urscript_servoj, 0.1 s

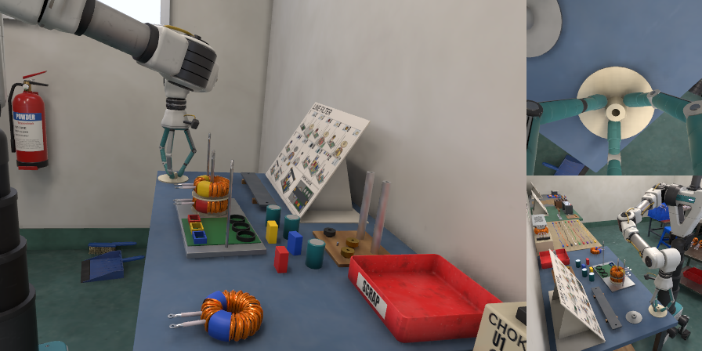R joints 73 -4 -91 65 -107 83 75, 479 199 18, 0 0 -100, -100 9 0, 22, tips 0 -16 200, 16 9 200, -16 9 199. Torso joints 412. Base. Camera 97 -971 373, 50 82 -27, 86 -50 9
servoj([1.2709, -0.0684, -1.5817, 1.1300, -1.8621, 1.4449, 1.3048])
rq_move(222)
set_thumb([0.000, -0.016, 0.200])
set_index([0.016, 0.009, 0.200])
set_middle([-0.016, 0.009, 0.199])
set_torso([0.412])
set_base([0.000, 0.000, 0.0000])

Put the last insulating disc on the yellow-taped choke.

servoj([1.2717, -0.0687, -1.5810, 1.1292, -1.8615, 1.4458, 1.3041])
rq_move(247)
set_thumb([0.000, -0.012, 0.200])
set_index([0.012, 0.007, 0.200])
set_middle([-0.012, 0.007, 0.199])
